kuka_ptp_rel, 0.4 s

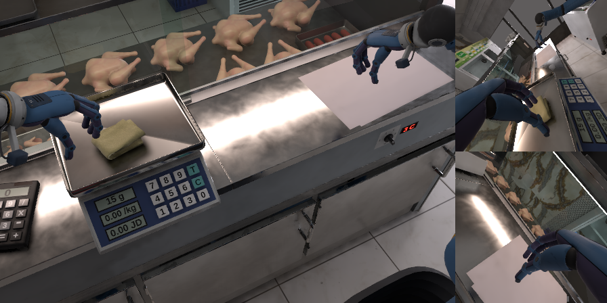R joints 98 64 -69 123 72 -77 44, 670 -274 135, 8 2 -100, 96 26 9, 30, tips 15 19 145, 23 64 142, 6 64 142, -11 65 137. L joints 94 70 -51 95 122 -86 -35, 663 466 260, 6 -16 -98, -37 91 -17, 50, tips 15 -9 144, 23 -73 142, 6 -74 142, -11 -75 138. Torso joints 230. Camera 46 425 898, 57 -26 -78, -44 -90 -2

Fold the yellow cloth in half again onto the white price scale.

END
